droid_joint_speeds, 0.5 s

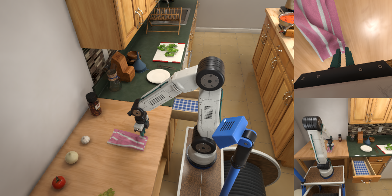R joints 2 -2 136 -1 46 7, 599 -42 962, 0 -1 -100, -14 -99 1, 14. Camera 305 666 1924, 24 -71 -66, -96 -26 -8

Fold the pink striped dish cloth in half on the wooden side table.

[0.00, 0.18, -0.36, 0.01, 0.18, -0.56, 0.80]
